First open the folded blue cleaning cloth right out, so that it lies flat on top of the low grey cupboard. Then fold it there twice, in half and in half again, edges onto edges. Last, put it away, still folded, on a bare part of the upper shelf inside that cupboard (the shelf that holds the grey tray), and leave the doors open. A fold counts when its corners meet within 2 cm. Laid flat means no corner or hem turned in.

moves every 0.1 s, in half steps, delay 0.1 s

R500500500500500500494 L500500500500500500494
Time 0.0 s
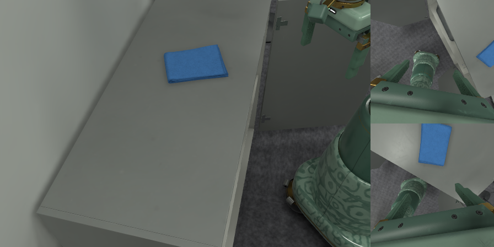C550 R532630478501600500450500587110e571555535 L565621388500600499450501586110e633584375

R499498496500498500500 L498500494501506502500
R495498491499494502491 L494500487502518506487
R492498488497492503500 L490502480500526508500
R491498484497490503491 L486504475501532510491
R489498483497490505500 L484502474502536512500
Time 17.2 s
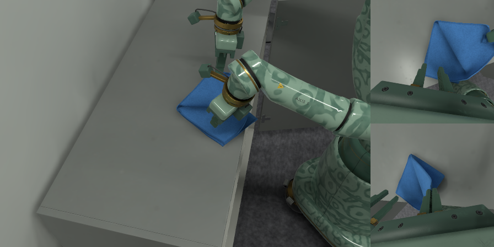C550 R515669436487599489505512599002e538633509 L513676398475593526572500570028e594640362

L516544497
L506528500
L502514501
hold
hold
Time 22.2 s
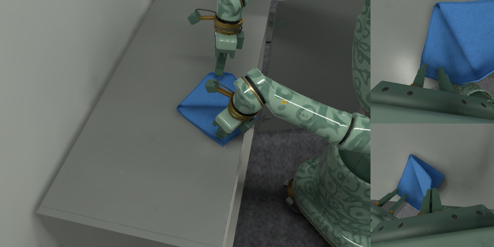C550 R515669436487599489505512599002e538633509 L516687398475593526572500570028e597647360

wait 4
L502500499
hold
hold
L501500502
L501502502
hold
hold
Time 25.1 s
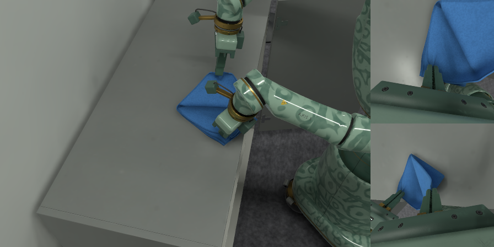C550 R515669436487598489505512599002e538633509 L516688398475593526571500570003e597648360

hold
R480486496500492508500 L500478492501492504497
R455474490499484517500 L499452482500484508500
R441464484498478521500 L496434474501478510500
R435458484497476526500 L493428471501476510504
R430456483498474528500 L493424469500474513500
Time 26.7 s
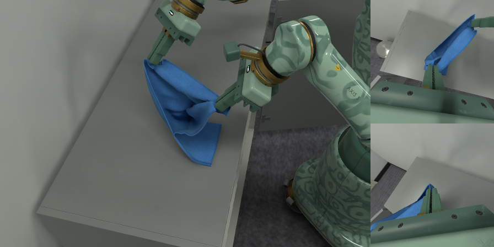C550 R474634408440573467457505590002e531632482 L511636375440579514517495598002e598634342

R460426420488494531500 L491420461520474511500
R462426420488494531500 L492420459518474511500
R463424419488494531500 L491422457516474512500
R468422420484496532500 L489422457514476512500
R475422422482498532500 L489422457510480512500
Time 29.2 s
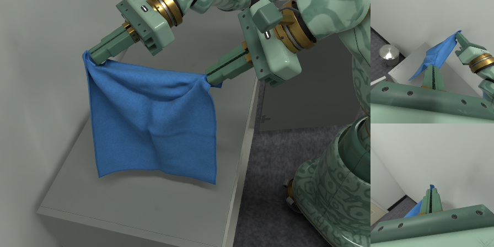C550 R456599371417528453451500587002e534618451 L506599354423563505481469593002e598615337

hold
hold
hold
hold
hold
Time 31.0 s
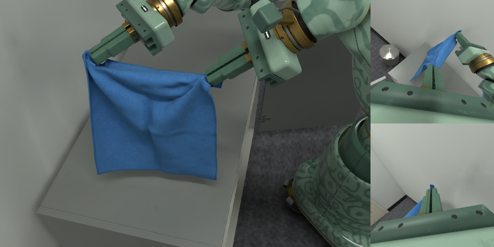C550 R456599371417528453451500587002e534618451 L506599354423563505481469593002e598615337

R509542545509500483500 L513540550524500482500
R512550553511498480500 L517548556525500480500
R514560562508496477500 L518560561522500481500
R517572570506494471500e491532567 L520568567516502483500
R517578572505492469500 L521572571512504484500
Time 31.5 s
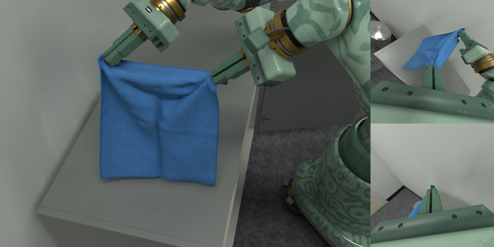C550 R459611383423544454450502586002e531625461 L509611367432571519475454585002e597621341

R517578572503490468500 L521574571510504485500
R519576572503490468500 L521574569511504486500e499550525
R519576572503492468500 L521572569511502486500e500550529
R521578571505492467500 L521574569510502485500
R521578571503490468500 L521574571510504485500
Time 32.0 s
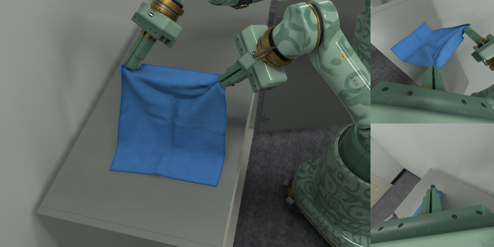C550 R464632402442565450446515583002e531634479 L514632386443577528471449581002e596635347

R519578572503490468500 L521574569510504485500
R519578572504490470500 L521572569511502486500
R521578571504490470500 L520574567511502486500
R521578571503492468500 L521574569511502486500
R519578572505492467500 L520572567510502485500e507526523
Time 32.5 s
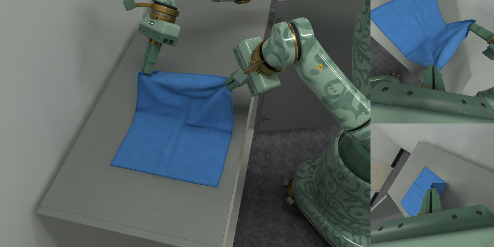C550 R469651420464578449445527579002e535640495 L519650403453581535466447578002e598646355

R521576571505490467500 L520572567511504486500e506524521
R521570569504492470500 L519570565511504488500e507526525
R521564569505494474500 L519564565509502489500e506518519
R520554567509494481500 L518552559508502493500e507516517
R518546561512496486500 L515546552508502500500e512524519
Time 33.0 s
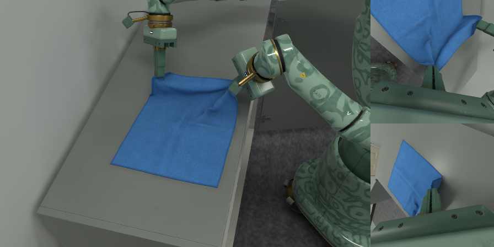C550 R475673441494586450450541576002e539642503 L525672424466583545461444573002e599653362

R518540561514498490500 L517542549508500500500
R520538559514498490500 L515540550508500500500
R517534556512498490500 L514536546506502500500
R513528544510498491500 L510528535506502500500e507512510
R509514524507498494500 L508514519504500501500e502504501
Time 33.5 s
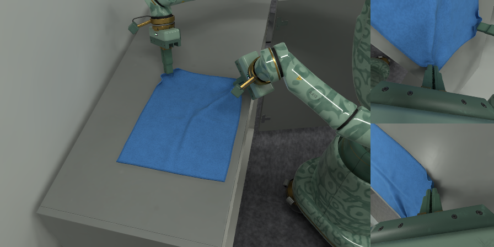C550 R479684457505591460452537579002e542643509 L529684437468580551461440570002e603659368

L504504505e501502498
hold
L500498500
hold
hold
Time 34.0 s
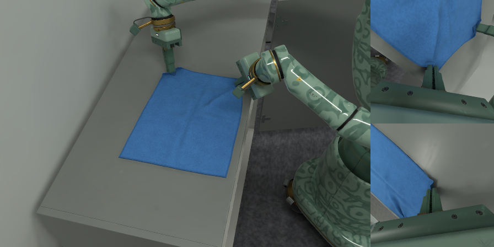C550 R480686460508592463452536580002e542643510 L529686440467579552461438569002e603659368

hold
L500498500
hold
hold
hold
R502498501500500500522
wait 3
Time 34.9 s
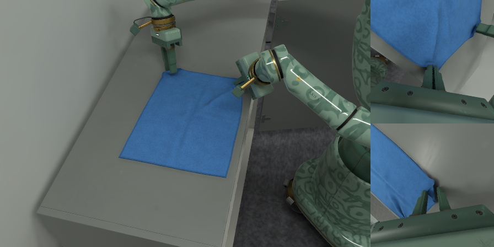C550 R481686460508592463452536580024e542642510 L529686440467579552461439569002e603659368

R497488505501500502500
R494470516502498501500
R494464516508494506500
R500474506515488510500
R503480497521484515500
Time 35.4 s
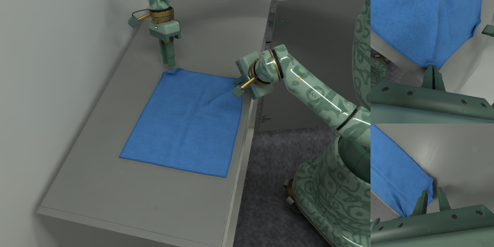C550 R480681463506594467448531580024e541640511 L529686440467579552461439569002e603659368

R504482493524484516500
R506482492525484513500
R506482492523484514500
R506484492521486515500
R506486492520486513500
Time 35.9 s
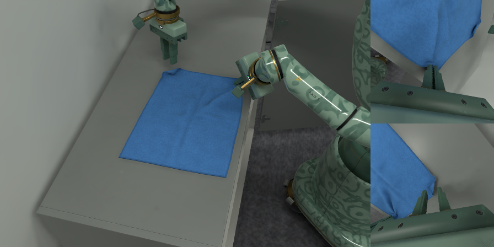C550 R481676461496599488434506575024e540637509 L529686440468579552461439569002e603659368

R505490494513490509500
hold
hold
hold
hold
R505506488501512498493
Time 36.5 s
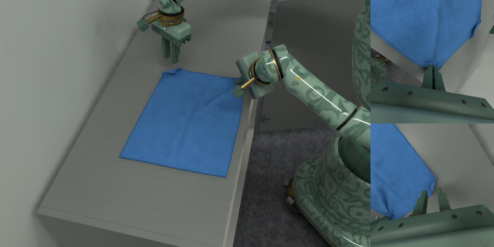C550 R481675460492600496430497571024e539637508 L529686440467579552461439569002e603659368

R510516476501524498500
R513522465501530498493
R514524462501534496500
R513530467501532496497
R510534476501524498500
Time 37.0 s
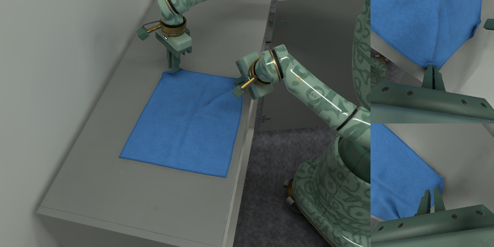C550 R484680453494600499446498584010e537638503 L529686440467579552461439569002e603659368

R505534488502514499497
R502530499500504500500
R501518502
hold
hold
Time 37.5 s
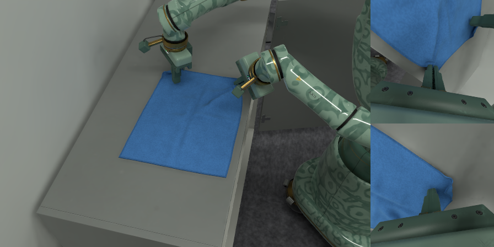C550 R485688450495600500457498590000e537641501 L529686440468579552461439569002e603659368

hold
R501500502
hold
R502500499
R502500499
hold
hold
R502500499
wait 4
R500500500
hold
hold
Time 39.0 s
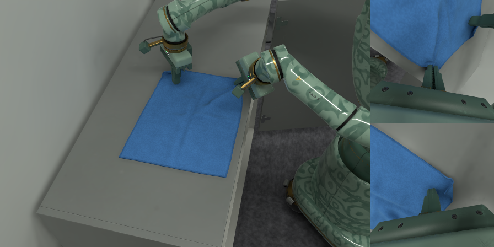C550 R485689450495600500457498590000e538642501 L529686440467579552461439569002e603659368

R502500501
hold
R500500500
hold
hold
hold
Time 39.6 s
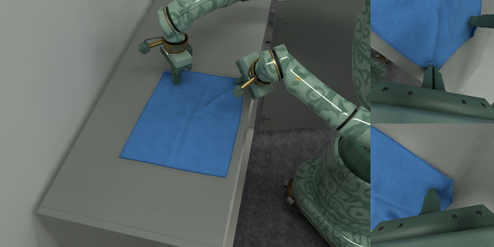C550 R485689450495600500457498590000e538642501 L529686440467579552461439569002e603659368

hold
hold
R502500499
hold
R501502502
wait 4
R502500499
hold
hold
hold
R500500500
hold
hold
R498498507
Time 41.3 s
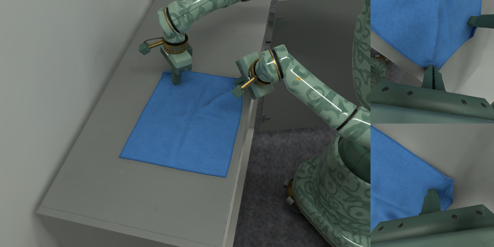C550 R485689450495600500457498590000e538642501 L529686440467579552461439569002e603659368

R494496514
R490498524
R488498531
R487498533
R485498534
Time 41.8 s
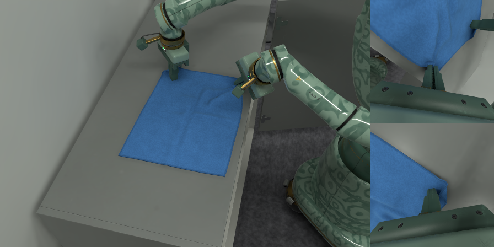C550 R482689456495600500457498590000e538641503 L529686440467579552461438569002e603659368

R485498534
R487500533
R490500528
R492500523
R496498514
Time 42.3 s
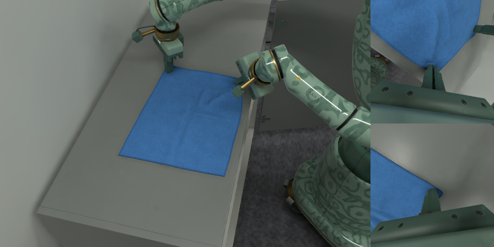C550 R478689464495600500456498590000e539640506 L529686440467579552461439569002e603659368

hold
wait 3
R500500500
R500502500
R502504499
R502506499
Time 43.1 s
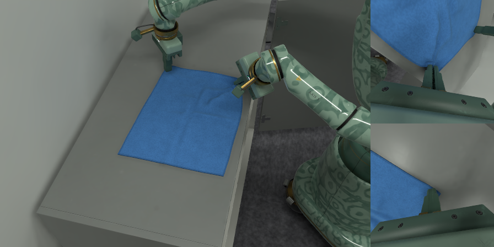C550 R478689465495600500457498590000e539640507 L529686440467579552461439569002e603659368

L500500500
hold
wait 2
L506500513508494498500
L512500526515488495500
L510500518512490497500
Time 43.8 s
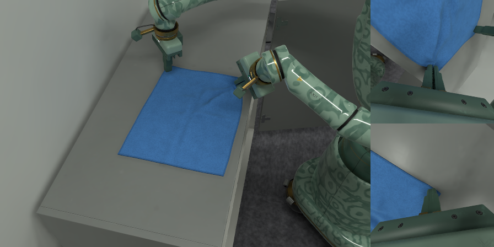C550 R478689465495600500457498590000e539640507 L530686442467577554458437565002e603660369

L504500507
hold
hold
L500498500500500500521
hold
hold
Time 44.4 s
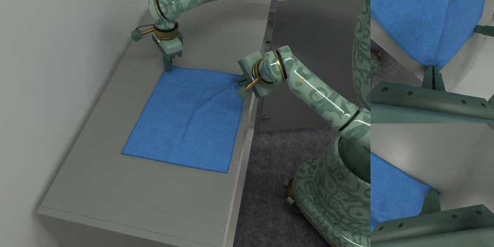C550 R478689465495600500457498590000e539640507 L531686443466576556456435562014e605662369

hold
R502502499 L500498500
R499474498 L504480501
R498448494500498500507 L511462501498502501500
R497448484502486501500 L507464489491508505500
R494466473507474502505 L502478479483516507503
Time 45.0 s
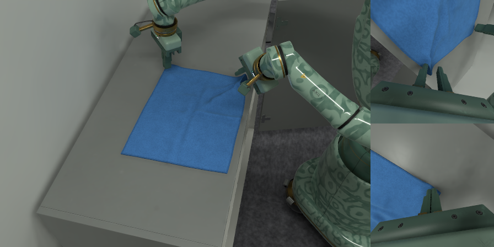C550 R478684465495600500456498590004e539638506 L532682443466576555456435562023e604661369

R489484464509468503500 L495492468479520508500
R488492460507464504503 L491498463478522509500
R490496459507464504500 L493498462476522509500
R490494459507464504504 L493498462476522509500
R490496459507464504500 L493498462476522509500
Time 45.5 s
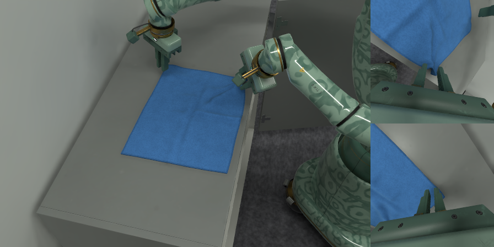C550 R475679456492600504432491573011e535637497 L530679435469583546474446580026e600655365

R488496460508464506503 L491498463478522509504
R488494460508464506500 L491498463476522509500
R490494459507464504504 L493498462476520509500
R490494459507464504500 L493500462476520509500
R489494457507464504504 L492500461476522509500
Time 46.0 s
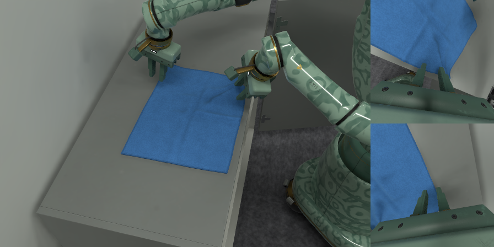C550 R471678444486599508412484544022e533637486 L528679425469589533496464593030e598649362

R490496459507464504500 L493498462475522507500
R490496459508464506503 L491498463478522509504
R488494460506464507500 L491498463478522509500
R489496462507466504503 L493498462476520509500
R492496465507470504500 L494498466478518509500
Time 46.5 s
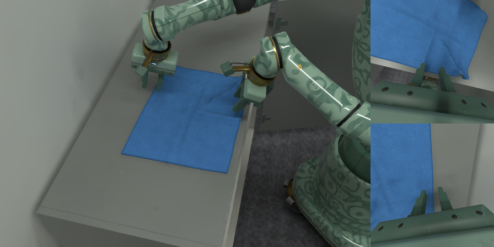C550 R468677433479597508403478510029e532637476 L525679414467592520519486597034e597645358

R493496471507468504500 L495500475483516507500
R497496482512442498500 L498498486490508503500
R499498496521416494500 L501498496496502501500
R500498500525402493500
R502498499525400493500
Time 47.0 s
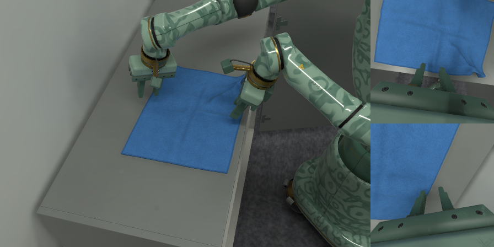C550 R466677427476597508410481460032e532636470 L524679409464593511530500595034e597644356

R502498499525400493500
R501500502525406493500
R501500502515442495500
hold
R502498499500498500500
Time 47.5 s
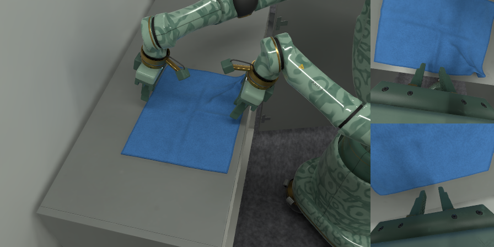C550 R466677427475597508469500405032e532635471 L524679409464593511530500595034e597644356

hold
R505498503500500500496
R528498510498506499500
R556498521497512497494
R577498527496514493500
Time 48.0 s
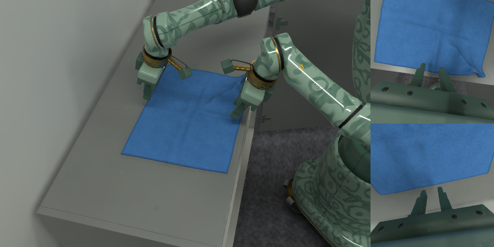C550 R468677428476597508468500405028e532637474 L524679408464593511530500595034e597644356

R591500531493518492495
R598500534493520492500
R598500534495518489494
R598498534495518489500
R598500534495518489497
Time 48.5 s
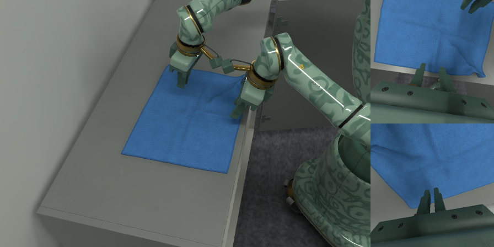C550 R492677436483598506454497411011e535639494 L524679409464593511530500595034e597644356

R598500534494520487500
R598500534494520487497
R597502532495518489500
R595506530495518489500
R585512525495518489500
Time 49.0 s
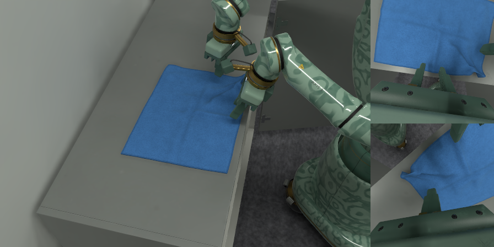C550 R519677444491600502439497421000e540634511 L524679409464593511530500595034e597644356

R572516518497518490500
R561516515500516492500
R549514510498514492500
R529508506
hold
